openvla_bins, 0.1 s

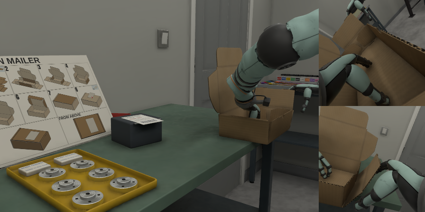R 491 -7 1126, -61 79 0, -57 -45 69, 81, tips 12 -10 103, 17 90 104, 3 90 105. L 314 84 1016, 1 98 21, -55 18 -82, 81, tips 13 11 102, 18 -88 105, 4 -90 105. Base. Camera 276, 0 -98 -18

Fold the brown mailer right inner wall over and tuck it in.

123 129 122 140 143 132 255 128 128 128 128 128 128 128 128 128 128 128 128 128 128 128 229 128 128 128 128 128 128 128 128 128 128 128 128
